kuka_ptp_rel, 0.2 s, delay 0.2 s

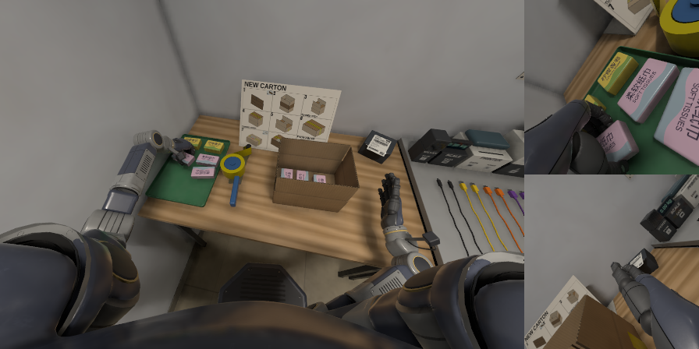R joints 63 -16 -2 101 92 -67 -5, 409 -325 933, 73 68 0, 68 -73 0, 29, tips 55 104 75, 26 143 96, 5 153 102, -18 145 97, -40 123 85. L joints 51 49 -57 56 51 -56 -37, 603 391 792, 0 17 -99, -92 39 7, 46, tips 17 -16 124, 20 -76 125, 4 -77 125, -13 -77 121, -27 -74 109. Torso joints 586. Base. Head 3 56. Camera 103 5 1435, 56 3 -83, 6 -100 0

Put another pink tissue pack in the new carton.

R: GRIP(29.2)
L: PTP_REL {A1 0.29, A2 0.26, A3 0.09, A4 1.05, A5 -0.22, A6 -0.95, A7 0.61}
L: GRIP(31.0)
L: SET_thumb({thumb_x -2.1, thumb_y 9.5, thumb_z 5.0})
L: SET_index({index_x 0.3, index_y -4.3, index_z 1.9})
L: SET_middle({middle_x 0.2, middle_y -2.8, middle_z 1.5})
L: SET_ring({ring_x -0.3, ring_y -1.2, ring_z 0.0})
